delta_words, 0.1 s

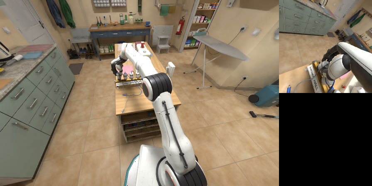R -199 532 726, 0 100 0, -77 0 63, 28, tips 22 42 176, 34 90 177, 8 92 178, -14 61 79, -31 60 72. Camera 686, 0 74 68, 100 0 0

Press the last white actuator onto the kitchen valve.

R down 4 away 1 tipaway 0 close 15t503534488i497484495m500483493r500500499l501499500
